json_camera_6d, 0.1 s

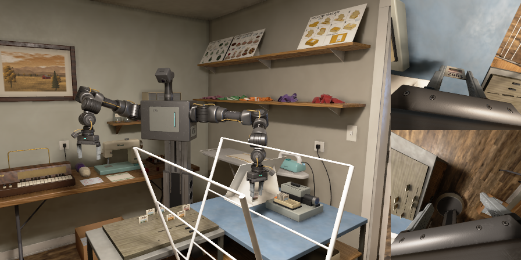R -588 148 1539, 0 99 14, -95 -4 30, 110. L 323 340 1477, -3 99 11, -83 3 -55, 49. Base. Camera 1502, 0 -99 -14
{"right": {"position": [-0.588, 0.148, 1.539], "rotation": [-0.302, 0.131, -0.944, -0.953, -0.041, 0.300], "gripper": 0.110}, "left": {"position": [0.323, 0.340, 1.477], "rotation": [0.553, 0.113, -0.825, -0.832, 0.035, -0.553], "gripper": 0.049}, "base": [0.000, 0.000, 0.000]}

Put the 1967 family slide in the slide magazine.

{"right": {"position": [-0.588, 0.148, 1.539], "rotation": [-0.302, 0.131, -0.944, -0.953, -0.041, 0.300], "gripper": 0.110}, "left": {"position": [0.382, 0.339, 1.486], "rotation": [0.553, 0.108, -0.826, -0.832, 0.028, -0.554], "gripper": 0.045}, "base": [0.000, 0.000, 0.000]}
